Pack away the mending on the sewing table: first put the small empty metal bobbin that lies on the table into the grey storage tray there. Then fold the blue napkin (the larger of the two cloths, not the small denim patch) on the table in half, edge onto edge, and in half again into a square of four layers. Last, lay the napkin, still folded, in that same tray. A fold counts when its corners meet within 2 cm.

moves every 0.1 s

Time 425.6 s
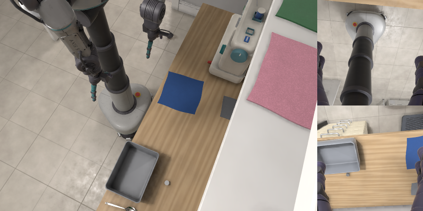C568 R456668335500600500542500591083t500450596i508549597m492549597e447570338 L499673380500600500458500409083t500550596i508451597m492451597e514602425

hold
R500498498500504500500 L501497502500497500500t500499500i500501500m500501500
R501497494500510499500 L503494504500491500500
R503494489499517499500 L506489507501484500500t500498501i500502501m500502501
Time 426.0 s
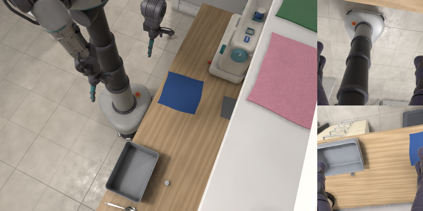C568 R456667333501600500551500586083t500450596i508549597m492549597e444570337 L500671381500600500467500406083t500549596i508452597m492452597e514601426

R504492485498524499500 L508485510501478500500t500489503i500508502m500508502
R504490482498529498500 L510482512501473499500t500498500i500502500m500502500
R504489479498532498500 L511479513502469500500t500493502i500505502m500505502
R505488478498534499500 L512478513502468500500t500482501i500514502m500514502
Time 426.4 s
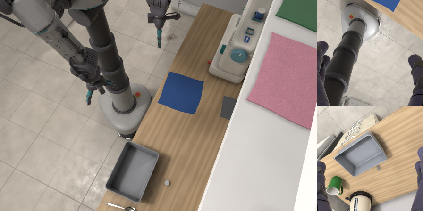C568 R458663324502600496583500555083t500450596i508549597m492549597e437569335 L504663386500600502509502400075t500543598i508456598m492456598e515594432

R506488478497535499500 L512478514501468500500t500501499i500500499m500500499
R506488478497534499500 L512478515501468501500t500503497i500499498m500499498
R505488478497534500500 L512478515502467501500t500504499i500496499m500496499
R505489478497534500500 L512479514502467501500t500484500i500511501m500511501
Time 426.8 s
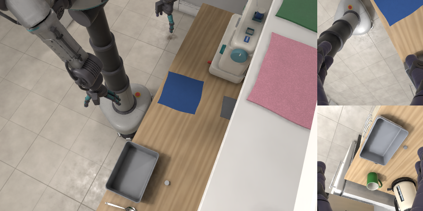C568 R460658315499600491600501506083t500450596i508549597m492549597e436568336 L509654392497600504555505417070t500540597i508459598m492459598e514588440

R505489478497534500500 L512479513501468501500t500501499i500499499m500499499
R506488478497534501500 L512479513501470501500t500502498i500500498m500500498
R506488479497534501500 L510481512501472501500t500500499i500498499m500498499
R505489479497534501500 L508485510501478501500t500483499i500511501m500511501
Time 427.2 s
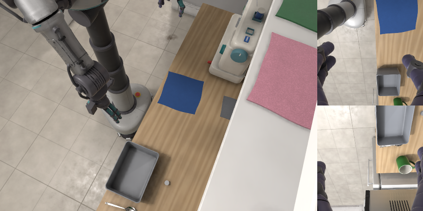C568 R463653305493599489589501455083t500450596i508549597m492549597e441568338 L514645398494600503585506448063t500536597i508462597m492462597e513583447

R505489478498534502500 L506489507501484500500t500501499i500500499m500500499
R506488477498534502500 L504494504500491500500t500506499i500499499m500499499
R506488477498534502500
R506489478498534503500 L500499500
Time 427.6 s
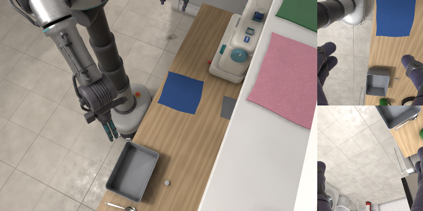C568 R465648296486599491561502420083t500450596i508549597m492549597e448572337 L516643399494600503591507458062t500537596i508463597m492463597e512581450

R505489478499534503500
R505488477499534503500
R505488477499534503500
R505489479500532502500
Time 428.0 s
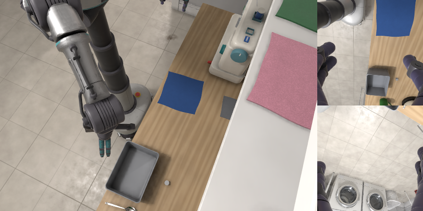C568 R467643287479598500513502401083t500450596i508549597m492549597e454580333 L515643399494600503590507458065t500538596i508462597m492462597e512581450

R504490480500530502500
R503492484500524502500
R503494489500517501500
R501496493500510501500
